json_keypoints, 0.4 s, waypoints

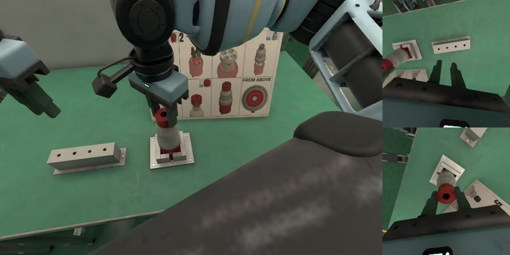R 418 -94 168, 0 0 -100, 91 42 0, 40. L 490 110 230, 0 0 -100, 67 74 0, 22. Camera 177 -35 455, 52 -28 -81, -48 -88 0
{"right": {"points": [417.6, -93.8, 288.4, 390.2, -106.5, 168.4, 445.2, -81.4, 168.4]}, "left": {"points": [489.4, 110.2, 350.4, 504.0, 125.7, 230.4, 475.7, 94.1, 230.4]}}

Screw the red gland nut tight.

{"right": {"points": [417.6, -93.7, 288.4, 383.5, -109.6, 168.4, 452.0, -78.1, 168.4]}, "left": {"points": [489.7, 110.2, 350.6, 504.3, 126.0, 230.6, 476.1, 94.4, 230.5]}}
